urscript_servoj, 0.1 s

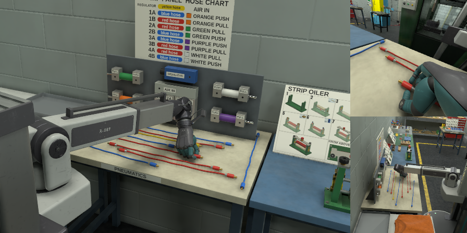R joints 8 83 183 -34 -107 162, 629 -218 -4, 16 -39 -91, -96 -27 -5, 5, tips 18 29 104, 18 64 103, 7 34 82, -9 29 73, -17 30 64. Torso joints 574. Base. Camera -561 -793 719, 80 46 -38, 51 -86 4
servoj([0.1482, 1.4539, 0.183, -0.5904, -1.8629, 2.8208])
rq_move(240)
set_thumb([0.018, 0.029, 0.104])
set_index([0.018, 0.064, 0.103])
set_middle([0.007, 0.034, 0.082])
set_ring([-0.009, 0.029, 0.073])
set_little([-0.017, 0.030, 0.064])
set_torso([0.574])
set_base([0.000, 0.000, 0.0000])

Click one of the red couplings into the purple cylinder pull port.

servoj([0.1487, 1.4525, 0.183, -0.5897, -1.8605, 2.8220])
rq_move(234)
set_index([0.017, 0.069, 0.106])
set_middle([0.007, 0.035, 0.085])
set_ring([-0.008, 0.030, 0.076])
set_little([-0.017, 0.032, 0.069])
